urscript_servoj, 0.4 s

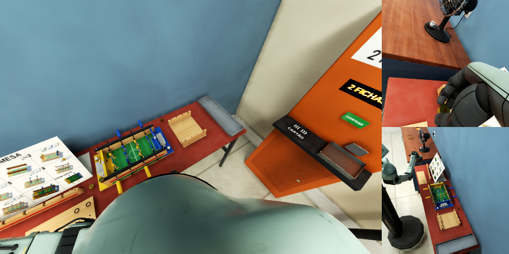R joints -72 45 75 -6 -84 9, 314 716 205, 0 -1 -100, 47 88 -1, 16, tips 20 37 148, 31 71 149, 8 74 150, -13 52 68. Torso joints 664. Base. Head -23 54. Camera 98 -28 815, 55 -23 -80, -38 -92 0
servoj([-1.2585, 0.7876, 1.3032, -0.1090, -1.4593, 0.1548])
rq_move(219)
set_thumb([0.020, 0.037, 0.148])
set_index([0.031, 0.071, 0.149])
set_middle([0.008, 0.074, 0.150])
set_ring([-0.013, 0.052, 0.068])
set_torso([0.664])
set_base([0.000, 0.000, 0.0000])
set_head([-0.3938, 0.9349])

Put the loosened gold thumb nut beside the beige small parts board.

servoj([-1.3665, 0.8282, 1.0564, -0.2487, -1.2840, 0.3938])
rq_move(252)
set_thumb([0.020, 0.051, 0.144])
set_index([0.030, 0.067, 0.148])
set_middle([0.008, 0.064, 0.146])
set_base([0.000, 0.000, -0.0003])
